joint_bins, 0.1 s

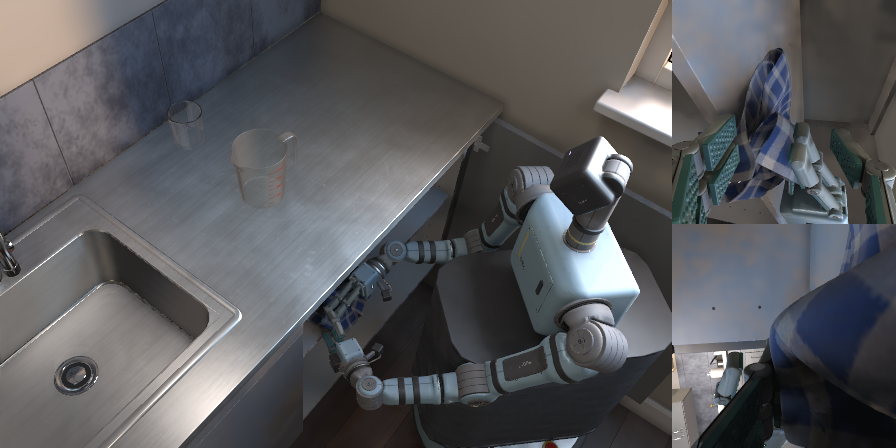R joints 5 8 92 73 -43 24, 510 -111 590, 76 62 -19, -14 -12 -98, 2. L joints 34 -9 49 71 -67 -2, 521 -79 585, 27 -94 -22, 6 -21 98, 78. Torso joints 47. Camera 675 782 2090, -11 -61 -78, -99 13 4

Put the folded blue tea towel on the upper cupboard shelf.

125 127 129 133 132 123 0 128 128 128 127 126 128 166 128
